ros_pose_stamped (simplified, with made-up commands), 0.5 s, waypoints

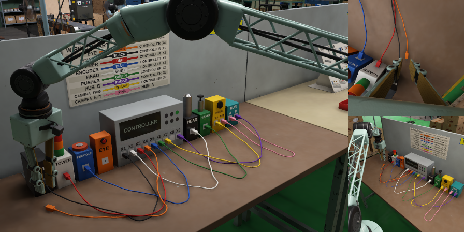R 801 -759 951, 2 -8 -100, 93 37 -1, 27. Base. Camera 1041 232 1540, -56 -74 -37, -79 61 -2
pose: {position: {x: 0.8012, y: -0.7585, z: 0.9510}, orientation: {x: 0.560, y: 0.828, z: -0.025, w: 0.032}}
gripper: {position: 0.0272}
base: {forward: 0.0000, left: 0.0000, turn_left: 0.000}

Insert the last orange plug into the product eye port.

pose: {position: {x: 0.7936, y: -0.7398, z: 0.8804}, orientation: {x: 0.516, y: 0.856, z: -0.013, w: 0.022}}
base: {forward: 0.0000, left: 0.0001, turn_left: -0.001}
